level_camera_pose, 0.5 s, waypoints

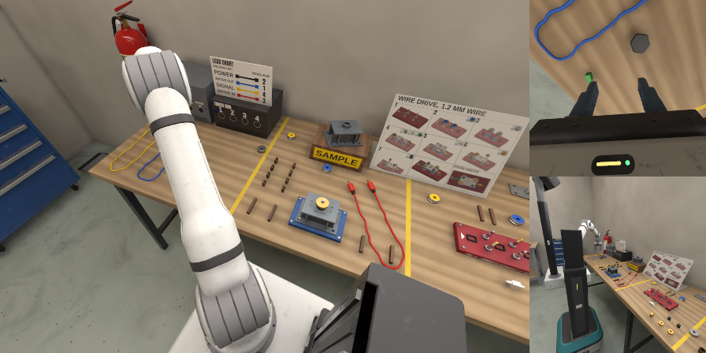R -330 561 710, 0 100 0, 75 0 66, 58. Base. Head -64 48. Camera 720, 0 75 67, 100 0 0
R418640428500600500575500566058 B500500500 E500500

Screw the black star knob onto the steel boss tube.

R418660442500600501567499575058
